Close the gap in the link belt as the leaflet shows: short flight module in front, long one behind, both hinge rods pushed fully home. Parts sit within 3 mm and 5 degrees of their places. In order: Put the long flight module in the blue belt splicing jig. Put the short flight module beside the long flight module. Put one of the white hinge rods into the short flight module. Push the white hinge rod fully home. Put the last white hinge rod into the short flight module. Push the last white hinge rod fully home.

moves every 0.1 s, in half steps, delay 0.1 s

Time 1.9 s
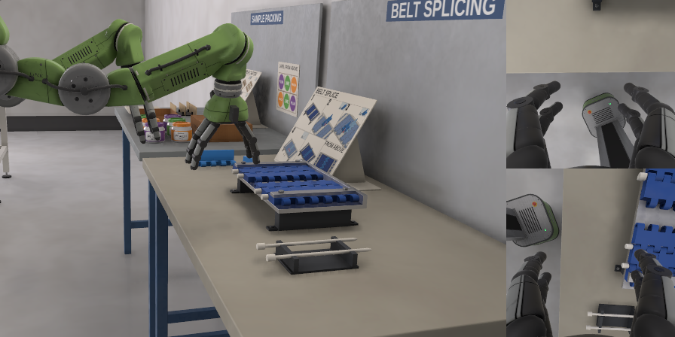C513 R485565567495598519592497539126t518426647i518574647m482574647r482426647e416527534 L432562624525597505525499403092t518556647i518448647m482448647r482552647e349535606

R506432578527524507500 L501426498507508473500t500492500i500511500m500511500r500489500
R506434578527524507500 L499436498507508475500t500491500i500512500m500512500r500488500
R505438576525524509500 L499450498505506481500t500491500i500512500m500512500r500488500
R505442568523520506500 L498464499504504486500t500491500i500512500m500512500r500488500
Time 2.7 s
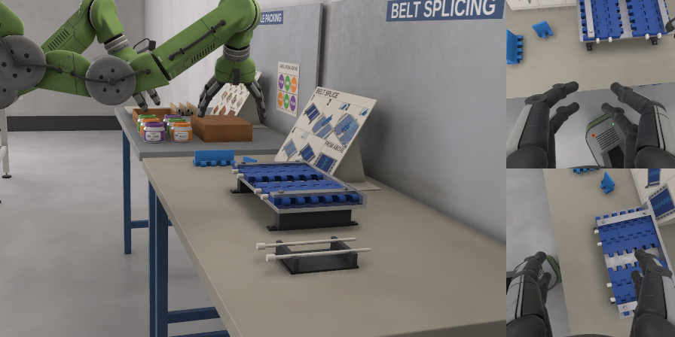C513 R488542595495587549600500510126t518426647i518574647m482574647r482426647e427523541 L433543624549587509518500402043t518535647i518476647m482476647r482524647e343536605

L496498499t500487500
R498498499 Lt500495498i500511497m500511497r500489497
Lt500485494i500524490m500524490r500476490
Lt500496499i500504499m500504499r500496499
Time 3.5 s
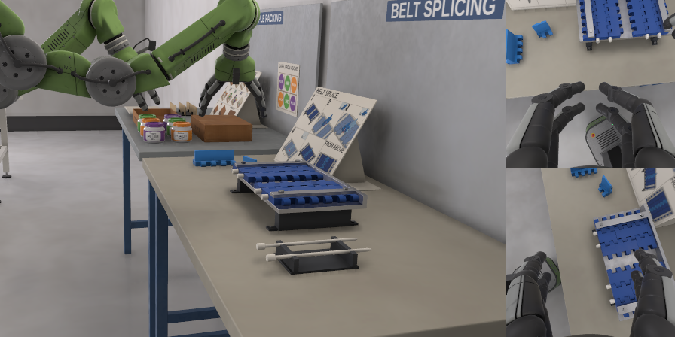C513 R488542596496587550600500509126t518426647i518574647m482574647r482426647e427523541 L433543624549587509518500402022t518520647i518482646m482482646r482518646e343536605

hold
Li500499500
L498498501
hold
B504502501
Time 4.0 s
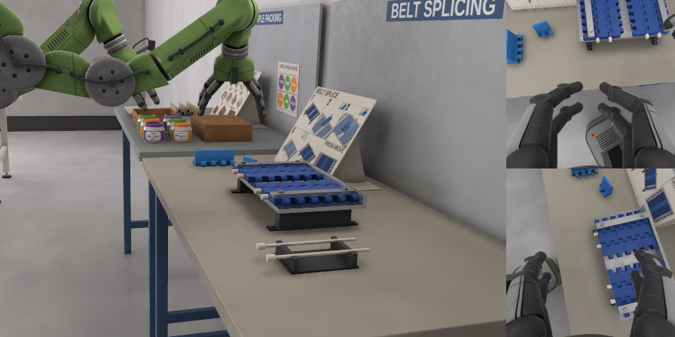C513 R488541596496587550600500509126t518426647i518574647m482574647r482426647e427523541 L433543624549587509518500402024t518520647i518480647m482480647r482520647e343536605

B511504502
B518507504
B525509506
B531512507
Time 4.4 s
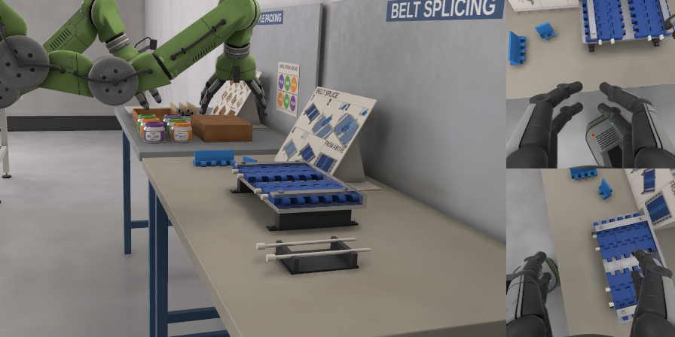C513 R489541600496587550600499510126t518426647i518574647m482574647r482426647e429523546 L434542628549587510518501402024t518520647i518480647m482480647r482520647e345536609

B537514508
B541517509
B545518510
B549519511
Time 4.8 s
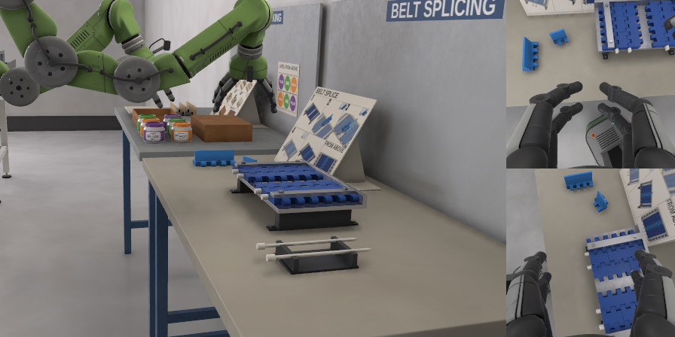C513 R497542620494587549599500512126t518426647i518574647m482574647r482426647e437523563 L441543646548587510521500402024t518520647i518480647m482480647r482520647e351536624

B551520511
B552520511
B552520512
B552520512
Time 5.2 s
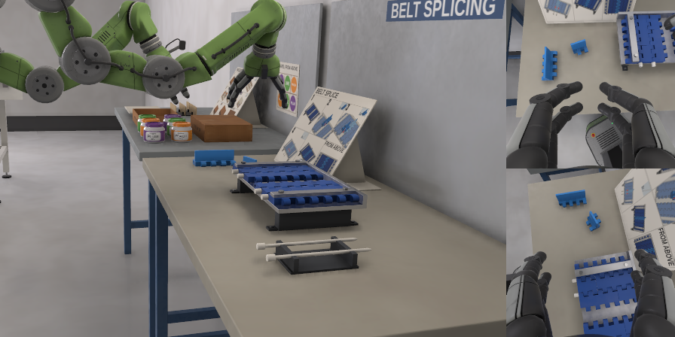C513 R505542646493587549599500515126t518426647i518574647m482574647r482426647e447523587 L448543670548587512524500403024t518520647i518480647m482480647r482520647e360536645

B551520511
B548519510
B544518510
B540516509
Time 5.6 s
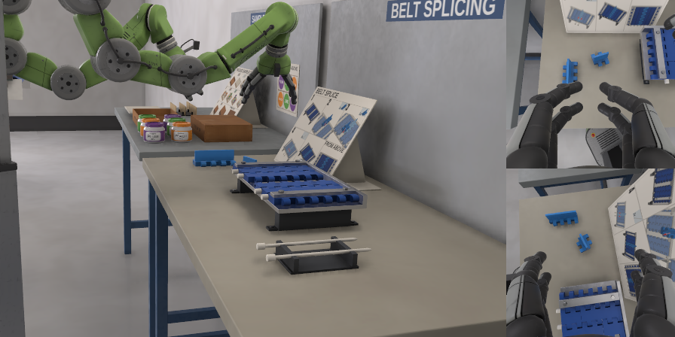C513 R513542673491587549598500519126t518426647i518574647m482574647r482426647e457523612 L456543695548587514527500404024t518520647i518480647m482480647r482520647e367536667

B535513508
B529511506
B522509505
B516506503
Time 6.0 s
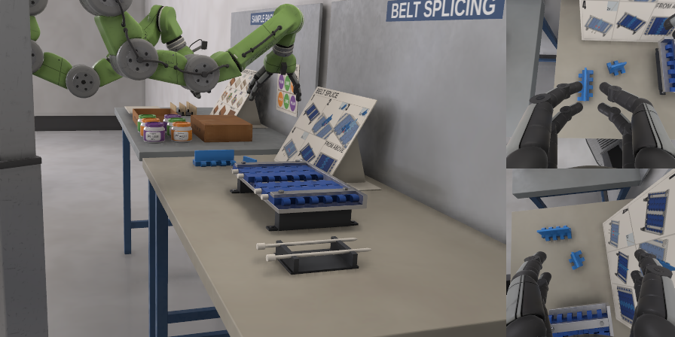C513 R518542693490587548598500521126t518426647i518574647m482574647r482426647e463524630 L460543714547587515530500404024t518520647i518480647m482480647r482520647e372536683

B509503502
hold
hold
hold
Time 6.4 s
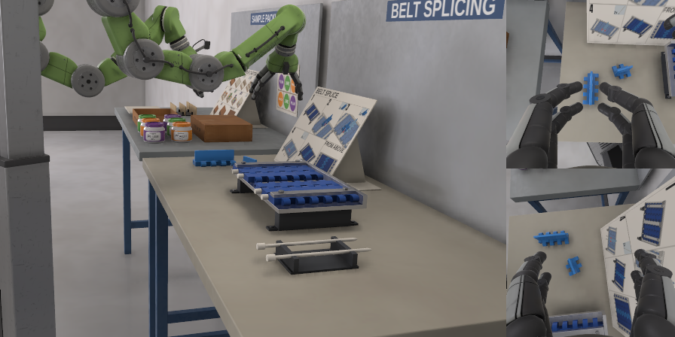C513 R519542698490587548598500522126t518426647i518574647m482574647r482426647e465524635 L461543719547587515530500405024t518520647i518480647m482480647r482520647e374536687

R498498499
hold
hold
hold
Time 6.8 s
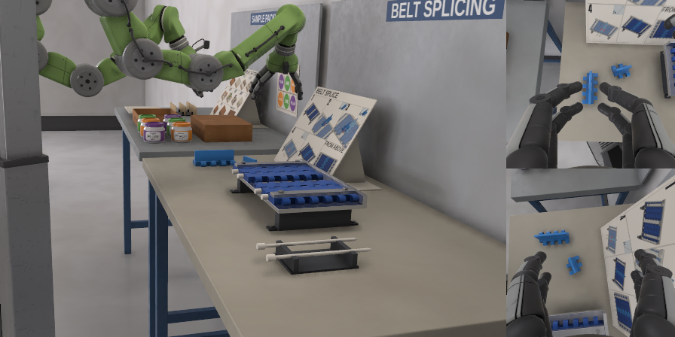C513 R519541697490587549598500522126t518426647i518574647m482574647r482426647e465523635 L461543718547587515530500405024t518520647i518480647m482480647r482520647e374536687

hold
hold
hold
R496504499e501506502 L496504499e501506502
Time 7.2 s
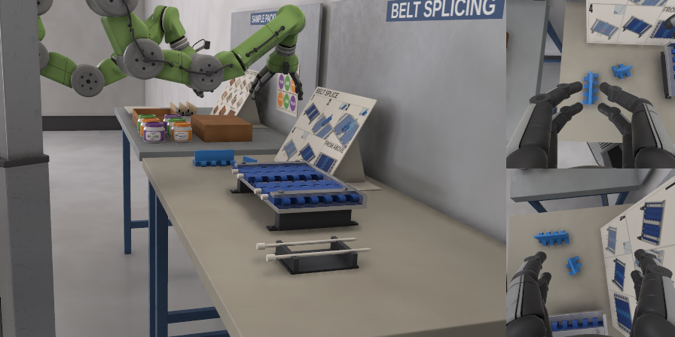C513 R519541697490587549598500522126t518426647i518574647m482574647r482426647e465523635 L461543718547587515530500405024t518520647i518480647m482480647r482520647e374536687

R498516501e501518502 L498518501e501518502
R498530501e501530502 L498532501e503532503
R498542501e502540501 L498542501e502542501
R496550499e500548500 L498550501e498548499
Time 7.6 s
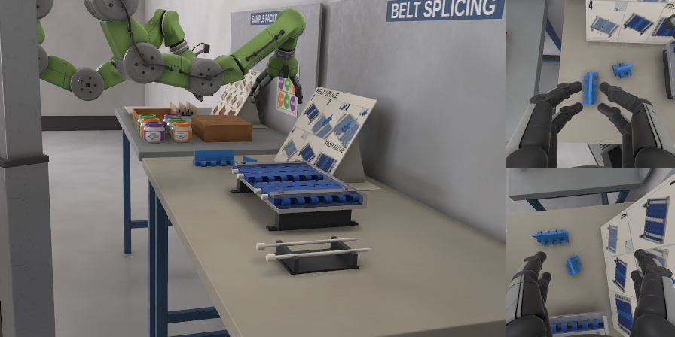C513 R519545697490587549598500522126t518426647i518574647m482574647r482426647e465527635 L461547718547587515530500405024t518520647i518480647m482480647r482520647e374540687

R496552499e500550500 L496552499e498548499
R496548499e502548501 L496548499e500548500
R496544499e501546502 L496544499e502546501
R496540499e501542502 L496542499e504544501
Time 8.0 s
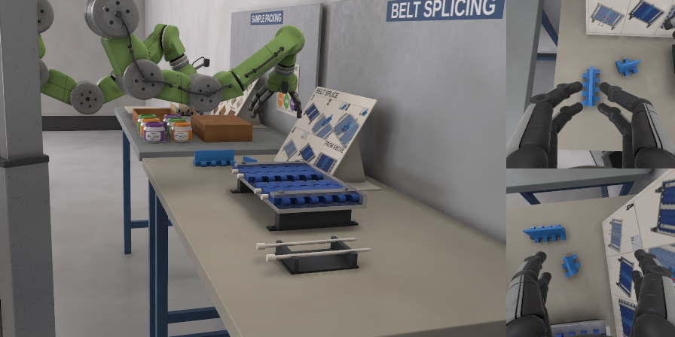C513 R519557697489587549598500522126t518426647i518574647m482574647r482426647e465538635 L461558718547587515530500405024t518520647i518480647m482480647r482520647e373550687

R498540499e501542502 L498542499e502544501
R498542501e501542502 L498542499e502542501
R496540501e501542502 L496542499e502542501
R496538499e501540502 L496538499e501542502
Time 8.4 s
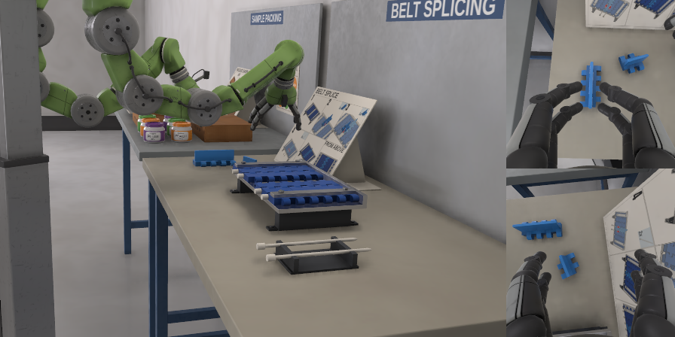C513 R519567697490587549598500522126t518426647i518574647m482574647r482426647e465548635 L461568718547587515530500405024t518520647i518480647m482480647r482520647e373560687

R496538499e502540501 L496538501e503540503
R496532499e503536503 L498534501e503538503
R496520499e505528503 L498522499e505530503
R498508499 L498508499
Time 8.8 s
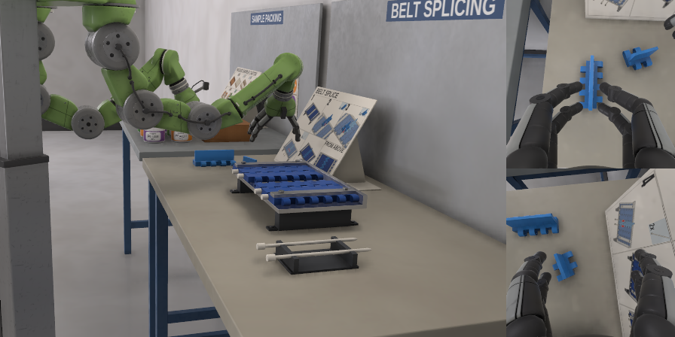C513 R519575697489587549598500522126t518426647i518574647m482574647r482426647e465556635 L461577718547587515530500405024t518520647i518480647m482480647r482520647e373569687

R498500499
hold
hold
hold
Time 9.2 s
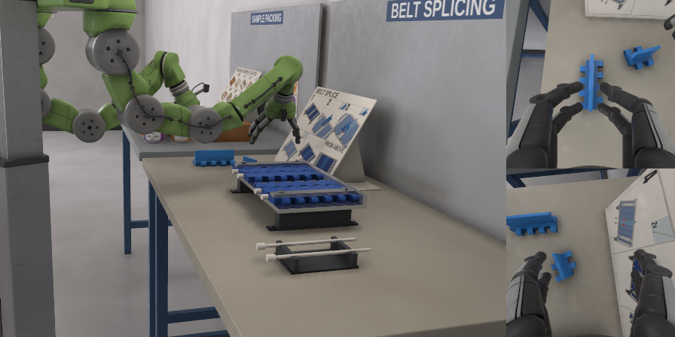C513 R519576697490587549598500522126t518426647i518574647m482574647r482426647e465558635 L461578718547587515530500405024t518520647i518480647m482480647r482520647e374571687

L504514501t500498500i500502500m500502500r500498500
L512530503t500495498i500506498m500506498r500494498
L519542505t500498500i500502500m500502500r500498500
L521546506501502498500
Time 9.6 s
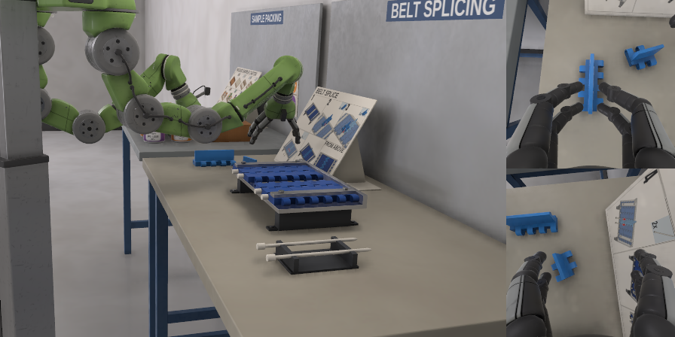C513 R519576697490587549598500522126t518426647i518574647m482574647r482426647e465558635 L462581718547587515530500405020t518518646i518482646m482482646r482518646e374572687

L521548506m500498501r500502501
L521548508
L517540507
L514532504
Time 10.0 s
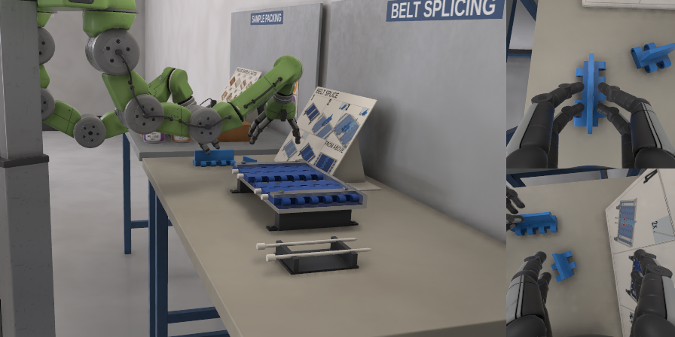C513 R519576697490587549598500522126t518426647i518574647m482574647r482426647e465558635 L468591720547587515529500404019t518518647i518482647m482482646r482518646e375575687

L506516502
L500504500
hold
hold
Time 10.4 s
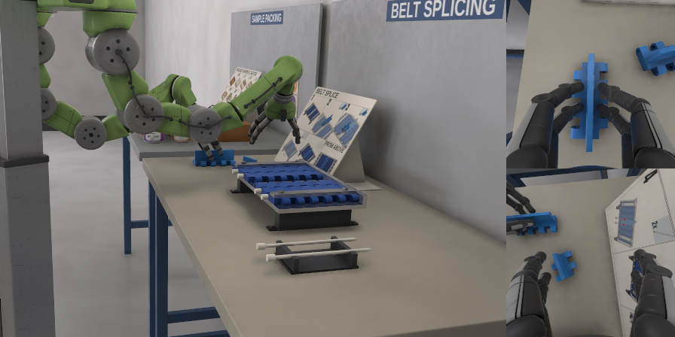C513 R519576697490587549598500522126t518426647i518574647m482574647r482426647e465558635 L470596720548587515529500404019t518518647i518482647m482482646r482518646e375576687

Lt500494500i500505500m500505500r500496500
hold
Lt500494500i500505500r500495500
Lt500494500i500506500m500505500r500502500
Lt500494500i500505500m500505500
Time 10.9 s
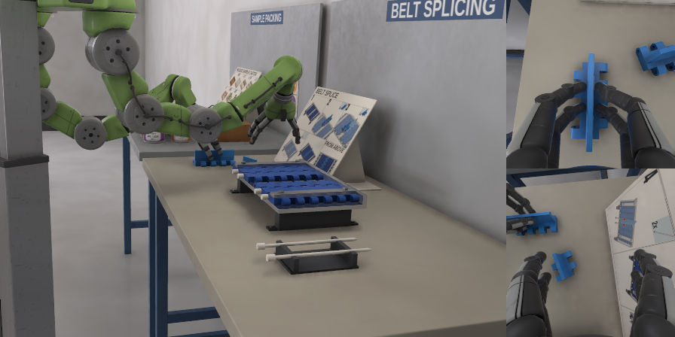C513 R519576697490587549598500522126t518426647i518574647m482574647r482426647e465558635 L470596720548587515529500404009t518512647i518487647m482486646r482514646e375576687

Lt500499499i500506499m500502500
Lt500493497i500509496m500508497r500490497
Lt500487493i500518491m500517492r500480493
Lt500481490i500524487m500523488r500474488
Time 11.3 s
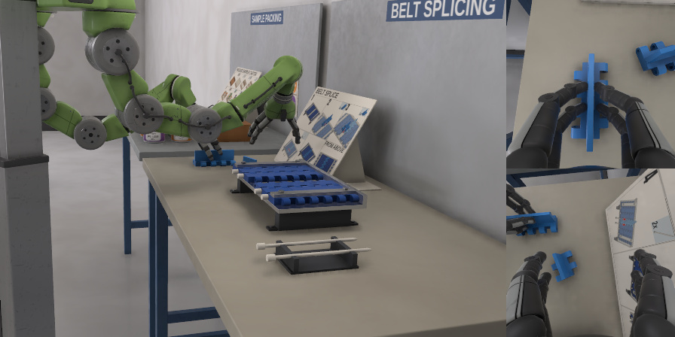C513 R519576697490587549598500522126t518426647i518574647m482574647r482426647e465558635 L470596720548587515529500404005t518511647i518490647m482488647r482515646e375576687

Lt500484492i500520490m500518491r500482492
R497492495 L496492501t500487494i500516492m500514493r500487494
R500482485 L496478501
R503470474 L498456499
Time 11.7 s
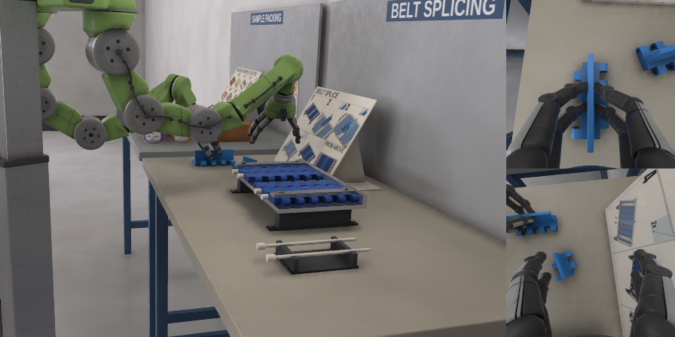C513 R519575697490587549598500522126t518426647i518574647m482574647r482426647e465558635 L470595720548587515529500404003t518509646i518490647m482490646r482511645e375576687

R504458462 L501438498i500518491m500516493r500485494
R505448450 L508424492500496500500
R507440444 L519416484500488500500t500485493i500520490m500518492r500483493
R509438444 L527420478500482500500t500483492i500522488m500520490r500481491
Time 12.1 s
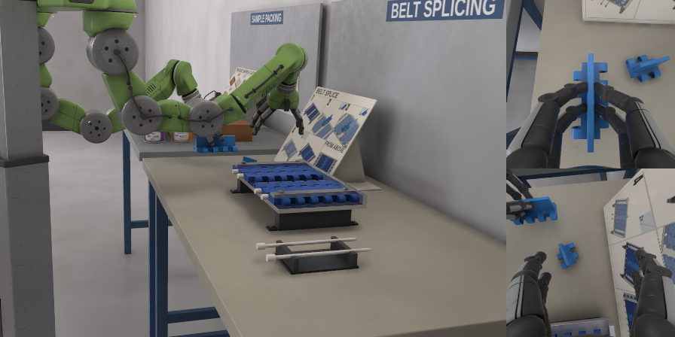C513 R521566688490587549598499521126t518426647i518574647m482574647r482426647e466553632 L471581720548586516532500405003t518509646i518490646m482490646r482511645e379571689

R508444448 L531432477500480500500t500483491i500524487m500521489r500480490
R505456460 L526446480500484500500
R503468474 L519462484500488500500
R500480485 L509478490500492500500
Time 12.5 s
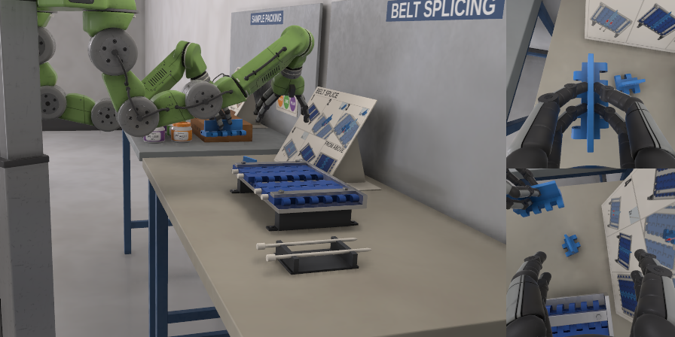C513 R523555678490587549598500522126t518426647i518574647m482574647r482426647e466540626 L478568715545587522544500410003t518509646i518490646m482490646r482511645e389561687

R498490493 L501490496
hold
hold
hold
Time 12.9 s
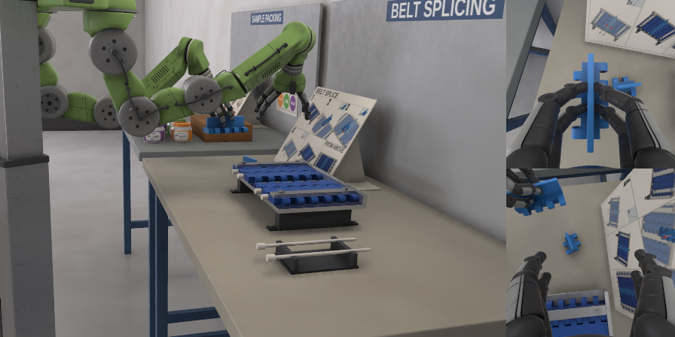C513 R523554676490587549598500522126t518426647i518574647m482574647r482426647e466537625 L479567714544587523546500411003t518509646i518490646m482490646r482511645e391559686

B499498499
B498493498
B495485496
R499498496 B493476494
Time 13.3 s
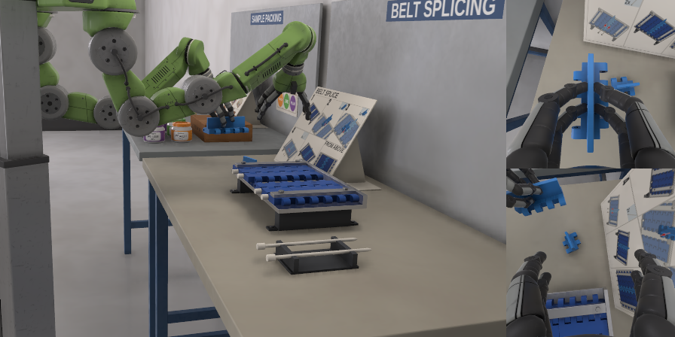C513 R524554675490587548598500521126t518426647i518574647m482574647r482426647e466537623 L480567713544587523546500411003t518509646i518490646m482490646r482511645e392559685

B490469491
B488462489
L502498494 B486456487
B484451486
